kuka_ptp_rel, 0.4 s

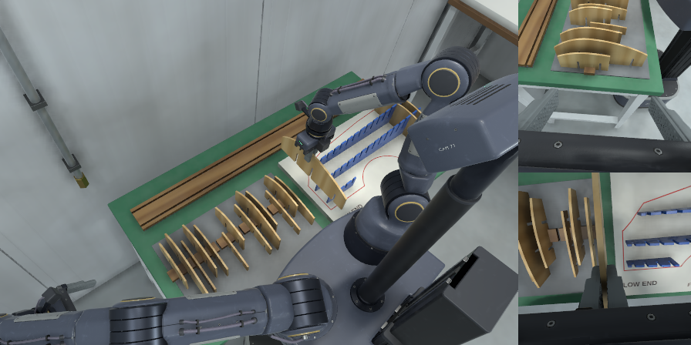R joints -38 15 -31 123 -16 47 26, 351 -181 222, 0 1 -100, -11 -99 -1, 6. L joints 55 49 8 48 10 109 -142, 395 510 211, -9 -76 -64, -99 11 0, 110. Torso joints 506. Base. Camera -22 465 1191, 37 -42 -83, -69 -72 5

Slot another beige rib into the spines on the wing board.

R: PTP_REL {A1 10.56, A2 -6.20, A3 -5.31, A4 0.14, A5 -3.05, A6 0.47, A7 -14.73}
R: GRIP(0.0)
L: PTP_REL {A1 0.01, A2 0.04, A3 0.00, A4 -0.06, A5 0.00, A6 0.03, A7 0.00}
